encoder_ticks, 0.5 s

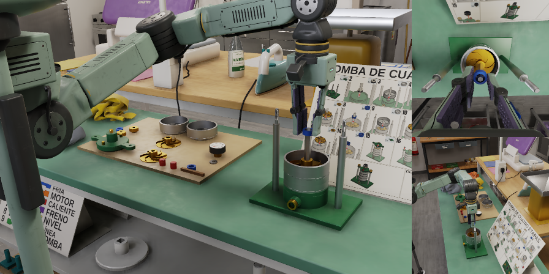R joints 0 108 80 86 72 100 92, 602 -387 186, 0 0 -100, -3 -100 0, 23. Torso joints 618. Base. Camera -210 -719 495, 75 55 -36, 58 -81 -4
2050,3282,2962,3028,2865,3191,3095,23,618,0,0,2048

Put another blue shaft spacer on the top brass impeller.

2046,3262,2978,3048,2883,3170,3087,18,618,0,0,2048
